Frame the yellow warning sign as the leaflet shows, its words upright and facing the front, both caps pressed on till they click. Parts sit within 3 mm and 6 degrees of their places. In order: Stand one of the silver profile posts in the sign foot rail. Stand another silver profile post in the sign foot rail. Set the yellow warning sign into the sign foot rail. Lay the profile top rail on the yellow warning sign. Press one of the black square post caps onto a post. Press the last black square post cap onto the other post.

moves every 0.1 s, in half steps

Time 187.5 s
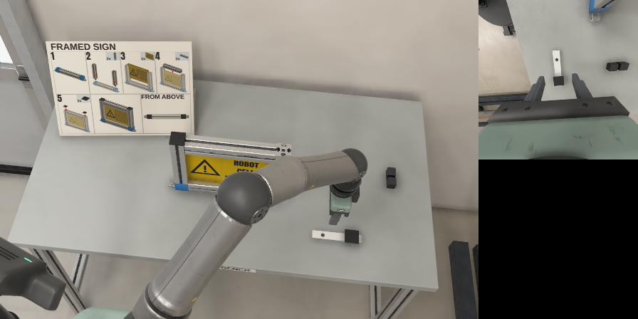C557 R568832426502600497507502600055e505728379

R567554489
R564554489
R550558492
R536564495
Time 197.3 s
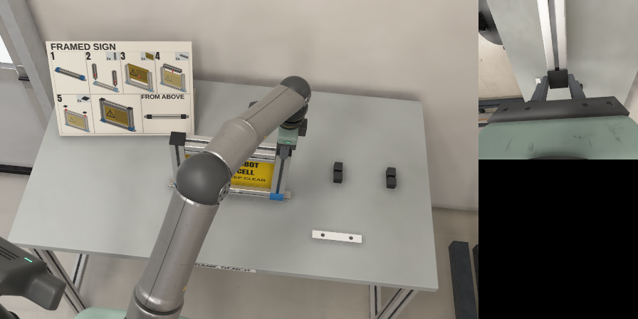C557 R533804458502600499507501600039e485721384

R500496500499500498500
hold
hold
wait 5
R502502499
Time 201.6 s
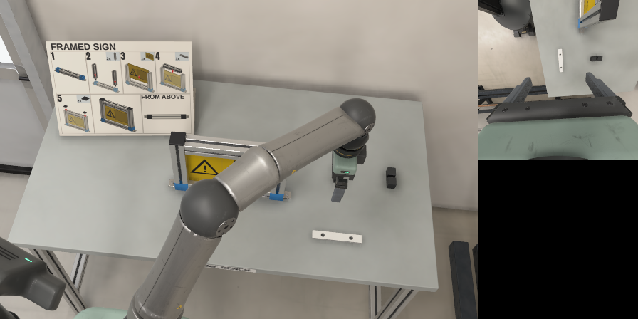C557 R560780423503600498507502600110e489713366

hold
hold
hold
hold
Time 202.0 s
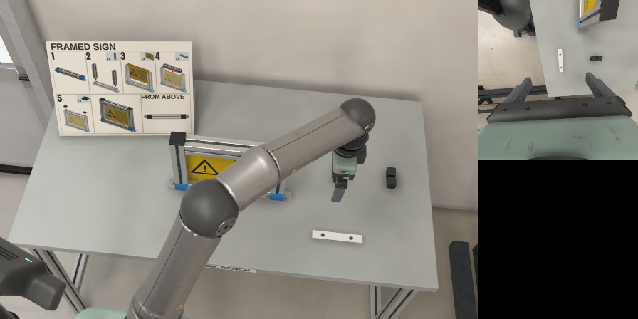C557 R560780423503600498508502600110e489713366

done
